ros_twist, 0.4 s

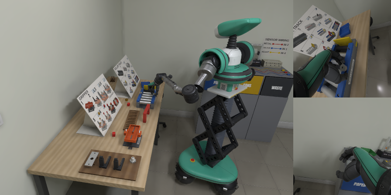R 461 -399 1046, 61 -6 -79, 41 -82 38, 36, tips 15 21 124, 24 73 125, 6 73 125, -10 40 66, -21 39 60. L 400 378 919, -1 0 -100, -98 18 1, 34, tips 15 -22 124, 24 -71 125, 6 -71 125, -10 -41 64, -22 -40 58. Base. Camera -690 1448 1686, 66 -59 -47, -66 -75 3

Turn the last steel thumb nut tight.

right_twist: {linear: {x: 0.000, y: 0.000, z: 0.000}, angular: {x: 0.00, y: 0.00, z: 0.00}}
right_gripper: {position: 0.036}
right_thumb: {thumb_x: 0.000, thumb_y: 0.000, thumb_z: 0.000}
right_index: {index_x: 0.000, index_y: 0.000, index_z: 0.000}
right_middle: {middle_x: 0.000, middle_y: 0.000, middle_z: 0.000}
right_ring: {ring_x: 0.000, ring_y: 0.000, ring_z: 0.000}
right_little: {little_x: 0.000, little_y: 0.000, little_z: 0.000}
left_twist: {linear: {x: -0.001, y: 0.003, z: -0.001}, angular: {x: 0.00, y: -0.01, z: 2.06}}
left_gripper: {position: 0.021}
left_thumb: {thumb_x: 0.000, thumb_y: -0.012, thumb_z: 0.000}
left_index: {index_x: 0.000, index_y: 0.002, index_z: 0.000}
left_middle: {middle_x: 0.000, middle_y: 0.005, middle_z: 0.000}
left_ring: {ring_x: 0.000, ring_y: 0.000, ring_z: 0.003}
left_little: {little_x: 0.003, little_y: 0.003, little_z: 0.006}
cmd_vel: {linear: {x: 0.000, y: 0.000}, angular: {z: 0.000}}
